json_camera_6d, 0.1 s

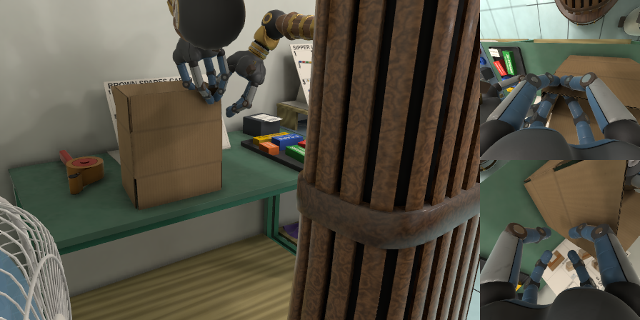R -52 -167 1283, -55 80 25, -61 -59 53, 56, tips 0 -38 179, 37 0 179, 0 38 179, -38 0 179. L -78 -171 1129, 24 86 44, -19 49 -85, 7, tips 0 14 178, 13 0 177, 0 -13 177, -13 -1 177. Base. Camera 1296, 1 -94 -33
{"right": {"position": [-0.052, -0.167, 1.283], "rotation": [-0.571, -0.141, -0.809, -0.609, -0.588, 0.533], "gripper": 0.056, "thumb": [0.000, -0.038, 0.179], "index": [0.037, 0.000, 0.179], "middle": [0.000, 0.038, 0.179], "ring": [-0.038, 0.000, 0.179]}, "left": {"position": [-0.078, -0.171, 1.129], "rotation": [0.952, -0.122, -0.280, -0.188, 0.490, -0.851], "gripper": 0.007, "thumb": [0.000, 0.014, 0.178], "index": [0.013, 0.000, 0.177], "middle": [0.000, -0.013, 0.177], "ring": [-0.013, -0.001, 0.177]}, "base": [0.000, 0.000, 0.000]}

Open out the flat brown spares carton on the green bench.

{"right": {"position": [-0.061, -0.174, 1.286], "rotation": [-0.555, -0.131, -0.822, -0.623, -0.589, 0.515], "gripper": 0.056, "thumb": [0.000, -0.037, 0.179], "index": [0.039, 0.001, 0.180], "middle": [0.000, 0.038, 0.179], "ring": [-0.038, 0.000, 0.179]}, "left": {"position": [-0.077, -0.171, 1.130], "rotation": [0.952, -0.122, -0.281, -0.189, 0.489, -0.852], "gripper": 0.000, "thumb": [0.000, 0.010, 0.176], "index": [0.007, -0.005, 0.174], "middle": [0.003, -0.006, 0.174], "ring": [-0.010, 0.002, 0.176]}, "base": [0.000, 0.000, 0.000]}
